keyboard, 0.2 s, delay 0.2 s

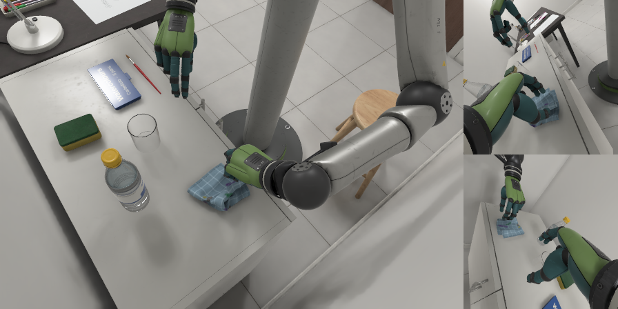R -71 517 476, -1 97 -24, -10 -24 -97, 84, tips 15 -2 125, 24 96 126, 6 96 125, -10 40 66, -21 39 60. L 69 609 291, -8 99 10, 68 13 -73, 35, tips 15 -22 124, 24 -72 125, 6 -73 125, -10 -40 66, -22 -39 59. Camera 684, 6 87 48, 100 -6 0

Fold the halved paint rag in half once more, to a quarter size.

L> f9 s1 i5 e1 j4 x5 middle 0 1 0 little 0 0 1
